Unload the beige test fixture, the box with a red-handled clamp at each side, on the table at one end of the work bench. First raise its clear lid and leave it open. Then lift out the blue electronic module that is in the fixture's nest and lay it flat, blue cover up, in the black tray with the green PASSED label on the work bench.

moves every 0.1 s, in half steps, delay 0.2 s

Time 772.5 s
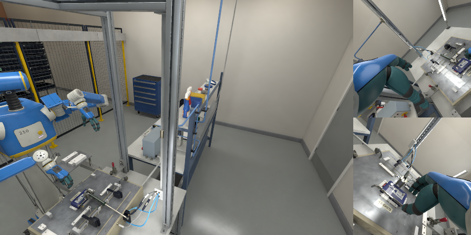C527 R342714426509599496593490464040t515519624i521574625m504574625e257671374 L362647486500600500410499544096t515512623i521394624m504394625e346633572

hold
R496496501
R494494499
hold
R497494500
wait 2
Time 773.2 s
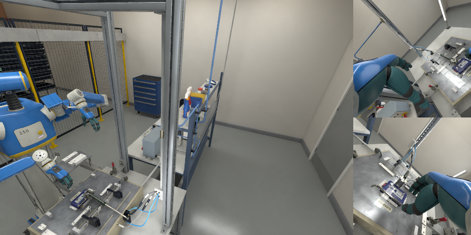C527 R342713425510599496593490464040t515519624i521574625m504574625e257671374 L362647486500600500410499543096t515512623i521394624m504394625e346633572

R498500501t500502500
R498512501t500506500i500496501m500496501
R498524501
R500534500t500505500i500495500m500495500
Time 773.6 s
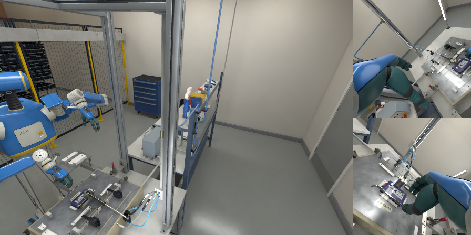C527 R342713425510599496593490464039t515520624i521574625m504574625e257671374 L362647486500600500410499544096t515512623i521394624m504394625e346633572

R500540500t500503499m500498499
R502542499t501512497i500491498m500495498
R503542500t500504499i500496499m500498499
R502536499t500509498i500494498m500497499
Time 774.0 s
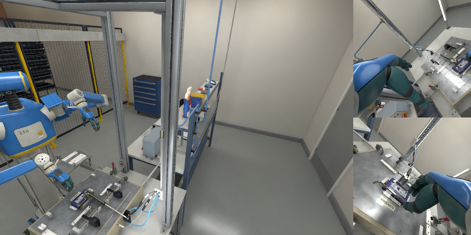C527 R343721425509599496593490464027t515527624i521568625m504569625e256674375 L362647486500600500410499544096t515512623i521394624m504394625e346633572

R500530500t499494502i500504501m500500501e494522509
R499526498
R500518500m500501501
R498508501
